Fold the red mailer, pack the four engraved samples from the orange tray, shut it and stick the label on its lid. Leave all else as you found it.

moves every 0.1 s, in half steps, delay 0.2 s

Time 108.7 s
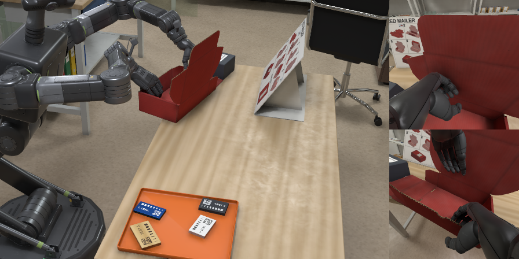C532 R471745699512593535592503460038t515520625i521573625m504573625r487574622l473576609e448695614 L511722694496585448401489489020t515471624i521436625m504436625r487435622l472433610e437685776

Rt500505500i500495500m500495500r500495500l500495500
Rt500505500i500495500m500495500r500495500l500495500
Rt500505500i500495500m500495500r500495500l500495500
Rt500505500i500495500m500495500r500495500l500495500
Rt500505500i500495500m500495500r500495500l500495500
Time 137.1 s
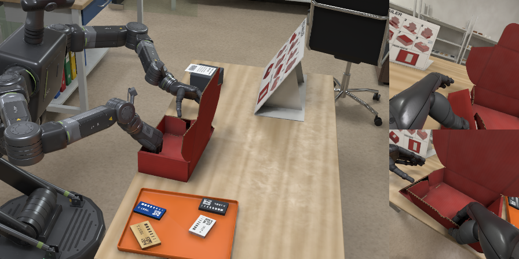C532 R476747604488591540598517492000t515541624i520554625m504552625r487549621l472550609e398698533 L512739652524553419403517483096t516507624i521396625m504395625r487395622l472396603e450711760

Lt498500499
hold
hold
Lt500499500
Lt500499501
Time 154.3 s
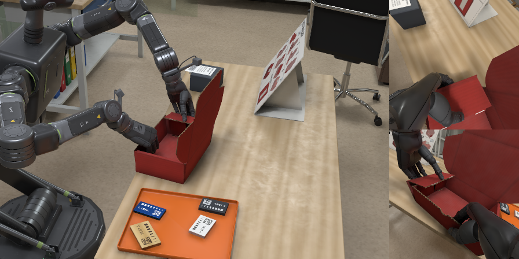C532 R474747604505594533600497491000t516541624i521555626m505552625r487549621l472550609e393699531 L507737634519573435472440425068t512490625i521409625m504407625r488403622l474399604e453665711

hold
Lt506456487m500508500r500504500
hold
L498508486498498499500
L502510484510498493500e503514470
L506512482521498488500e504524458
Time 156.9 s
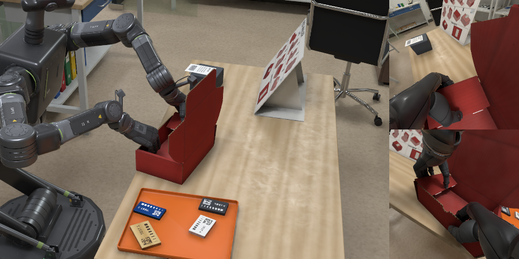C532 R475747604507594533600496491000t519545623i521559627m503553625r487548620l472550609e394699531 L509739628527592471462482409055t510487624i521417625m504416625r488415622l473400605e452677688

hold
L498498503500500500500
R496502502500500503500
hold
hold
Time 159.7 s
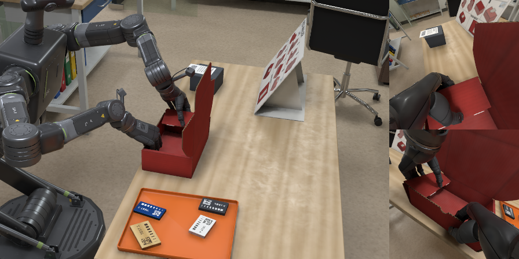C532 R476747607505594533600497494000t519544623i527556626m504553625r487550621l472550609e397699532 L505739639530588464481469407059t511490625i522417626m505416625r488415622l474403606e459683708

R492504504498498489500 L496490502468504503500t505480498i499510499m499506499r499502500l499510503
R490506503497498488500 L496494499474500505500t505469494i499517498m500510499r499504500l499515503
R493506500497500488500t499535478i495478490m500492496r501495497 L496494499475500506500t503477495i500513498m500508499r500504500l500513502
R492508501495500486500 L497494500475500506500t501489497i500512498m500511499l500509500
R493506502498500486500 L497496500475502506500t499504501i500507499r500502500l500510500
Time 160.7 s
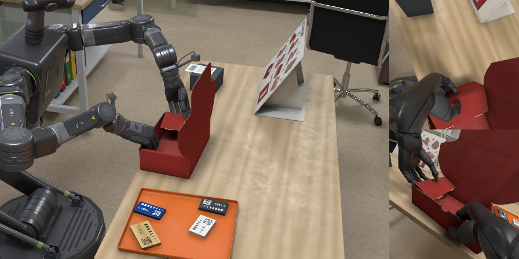C532 R475747606519594530598481495000t519545622i523558627m504553625r488550620l472550609e392701531 L505736639523562425483427434031t515473623i521431625m505422626r488419621l473426609e461692730

Li500488501m498496499r500499500l498488499
Ll500494499
Lt500497500i500501500r499500500l501501500
L498502496504502501500t500490500i500508500l501508500
Rt498534479i496477490m501493497r501496498 L499504494514502498500t500488500i500512500m501500500r499500500l500513500
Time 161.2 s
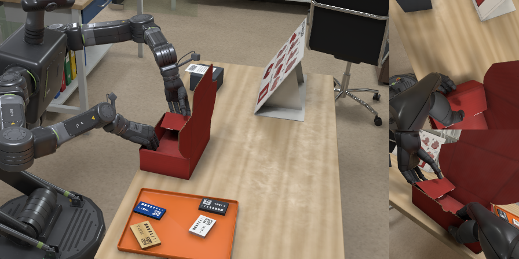C532 R475747606519593530598481495000t519545622i523558627m504554625r488550620l472550609e392701531 L505735638523560424483425436055t515487624i521418626m504416625r489414621l472414609e460691730

L502506494521502496500t500494500i500509500l500508500
L505506494523500492500t500497499i500500499m500502500r500501500l500501500
L505504494523500492500m500502500r500501500
L506506495523500492500t500495499i500501499m500506500l500502500
L506506495523502492500r500501500l500502500
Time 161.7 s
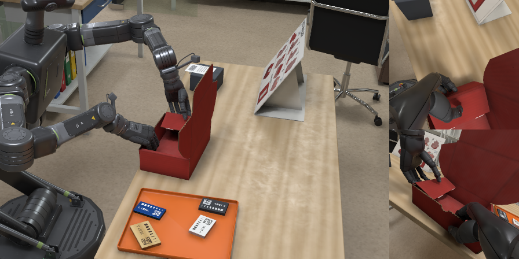C532 R475747606520593530598481495000t519545622i525558627m504554625r488550620l472550609e392701531 L505737637524569432480435427040t515477624i521427625m504417625r488415621l473422609e461688722

L506506499523502492500
Ri495476489r500497498 L506506499523500492500i500503500m500502500l500502500
L506506499523500492500m500502500r500501500
L504504498516500495500t500498500
R499506504499500502500 Li500502500m500502500l500501500
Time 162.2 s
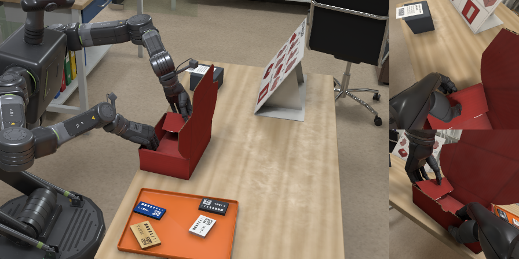C532 R475747607520593530598481495000t518545622i522558627m504554626r488550620l472550609e392701531 L507739637528580447475453415033t515473623i521428625m504422625r488416621l473424609e460686713

L500500503503500500500t500498500r500501500
Lt501498500i500503500
Lt500497500m500501500l500501500
Li500503500m500501500r500501500
L501500498504500498500t500496500i500504500m500502500
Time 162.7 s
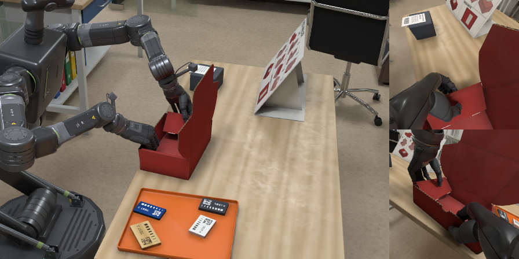C532 R475747607520593530598481495000t517546622i520558627m504554626r488550620l472550609e393701531 L508740637529583452474458413030t515472623i521429625m504425625r488417621l473425609e460686711

L504504495515502496500t500495499m500502500r500501500l500501500
L504506491524502495500t501493498i500506499m500503499r500501500
L504508491525502496500t501492498i500506499m500503500e492510447
L506512492525502496500t501493498i500507498r500502500l500501500e493522450
L506514495525502496500t501493499m500502500e494532448
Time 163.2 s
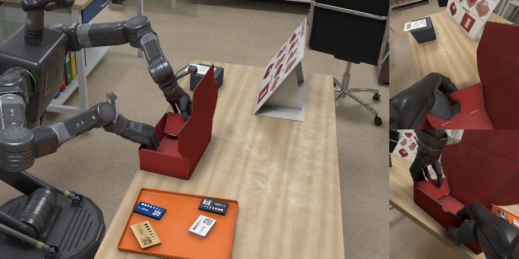C532 R475747607520593530598481495000t517546622i520558627m504554626r488550620l472550609e393701531 L508741636530587461473468409024t515468623i521432625m504428625r488418621l473426609e459686703

L508520493525502496500t501493498i499507498m500503499r500502500l500501500e491536446
L510528493526502502500t501493498r500502500l500501500e486540442
L510536493524502508500t501497499i500504500e483542440
L506544495523502512500t500502501i500502501m500500501e479544437
L502538497517502510500t500505502i500502501m500498501e483538450
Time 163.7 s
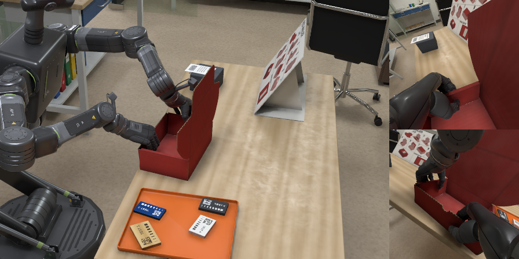C532 R475747607520593530598481495000t517546622i520559627m504554626r488550620l472550609e393701531 L511745635531593480471489405014t515462622i521435624m504431624r488420622l473427609e456694690

L500524500t499505502i500502500
Lt499504501i500501499
L499504502500500500500m500499500
Lt500502500
Li500501500
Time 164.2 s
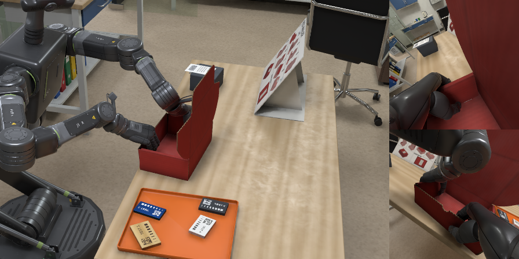C532 R475747607520593530598481495000t517546622i520559627m504554626r488550620l472550609e393701531 L511751635525596489470497405023t515469624i521434625m504430625r488421622l473428609e454698684

Rt498533479i499475489r501498499
hold
Lt500495499i500503500m500501500l500499500
L503504502t501482495i499509498m500505499r500502500
L508504503497502500500t503470488i499516495m500508498r500504500l500501500
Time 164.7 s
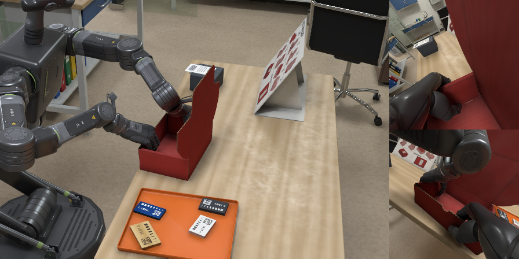C532 R475747607520593530598481495000t518546622i522559627m504554626r488550620l472550609e393701531 L511751634525596489470497405024t515471624i521433625m504429625r488421622l473428609e454698684

L509502504i499516495m500507498
L511502506498502499500t503477490i500518494m500506498r500504499
L508500506498502499500t503484493i500518494m500505499r500504499l500502500
L510500507498504499500t503483492i500518493r500504499
L511500508t503480491i499518493m500505499r500503500l500502500
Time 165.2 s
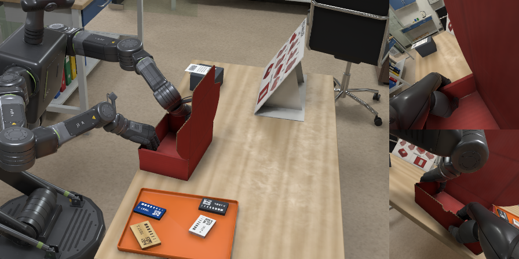C532 R475747607520593530598481494000t518546622i522559627m504554626r488550620l472550609e393701531 L513751635524596489469496405005t515457621i521439624m504437623r488426621l472429609e454699684

L512502511498502499500t503478489i498519493m500505498r500503500l500502500
Lt504476488r500503500
L507502510498500499500t505474486i499519492m500505498r500503500l501502500
hold
Lt506472485i501519491r500503500l500502500
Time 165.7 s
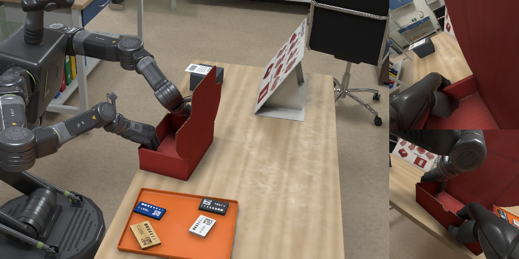C532 R475747607520593530598481495000t518547622i522560627m504555626r488550620l472550609e393701531 L514751635524596487467496406004t514459621i519441624m504439623r488431621l472431609e454699685

hold
Lr500503500
Lt505472485i499519492r500503500l500502500
hold
L506502509497500500500r500503500
L506502512493500502500
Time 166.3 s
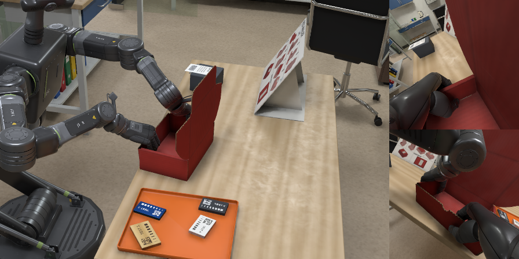C532 R475747607520593530598481495000t518547622i522560627m504555626r488550620l472550609e393701531 L514751635524596487467495406004t514459622i520441624m504439623r488436621l472435609e454699685

Rr500499500 L506502512490498503500r500503500l500502500
L506500509490498503500
L506500509493498502500
L506500509493500502500r500503499l501501500
hold
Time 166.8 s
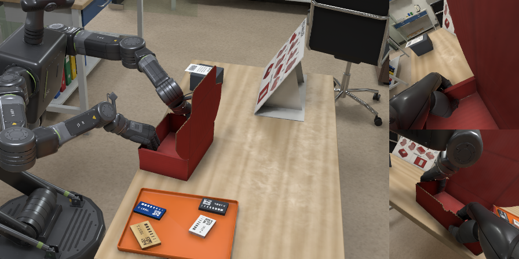C532 R475747607520593530598481495000t518547622i522560627m504555626r488550620l472550609e393701531 L514751635522596481467488406004t514459622i519441624m504439623r488438621l472437609e456698689

hold
L506500509494498501500
L506500509490498503500
L506500509489498504500
L506498509490500503500
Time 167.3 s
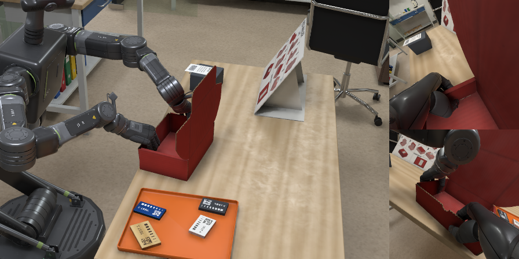C532 R475747607520593530598481495000t518547622i522560627m504555626r488551620l472550609e393701531 L514751635520595477467484407004t513460622i519442624m504439623r488439621l473437609e457699691

L504498508490500503500
L504498508490500503500
hold
L502498507496498499500
Lt508470484r500503499l500501500
